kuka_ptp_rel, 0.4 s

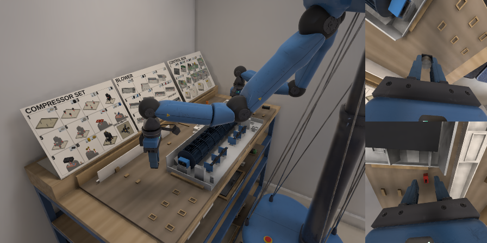R joints -3 6 100 0 -106 80, 469 -193 74, 0 0 -100, 97 23 0, 41. L joints 42 34 68 0 -102 -13, 489 589 130, 0 0 -100, -49 87 0, 25. Torso joints 760. Base. Camera -3 1102 666, 51 -73 -46, -83 -56 -2

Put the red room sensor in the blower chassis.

R: PTP_REL {A1 -0.05, A2 -0.18, A3 -0.72, A4 -0.03, A5 0.76, A6 0.07}
R: GRIP(35.9)
L: PTP_REL {A1 0.02, A2 -0.03, A3 0.08, A4 0.01, A5 -0.04, A6 -0.02}
L: GRIP(0.0)
